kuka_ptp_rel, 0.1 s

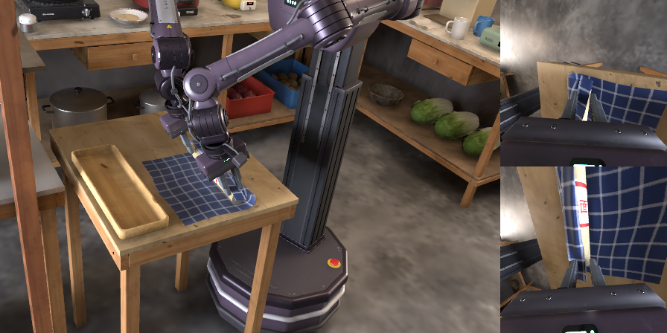R joints 83 22 -112 78 -70 20 77, 426 -87 53, -37 13 -92, 86 -32 -39, 23. L joints 88 -4 -135 49 -73 39 31, 497 101 53, -36 14 -92, 87 -31 -39, 23. Torso joints 766. Camera 1340 706 774, -70 -47 -54, -61 78 12

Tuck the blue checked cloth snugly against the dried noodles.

R: PTP_REL {A1 0.36, A2 0.04, A3 -0.09, A4 0.52, A5 0.13, A6 -1.35, A7 0.47}
R: GRIP(21.9)
L: PTP_REL {A1 0.68, A2 1.75, A3 1.70, A4 2.82, A5 1.17, A6 -3.05, A7 1.77}
L: GRIP(22.0)
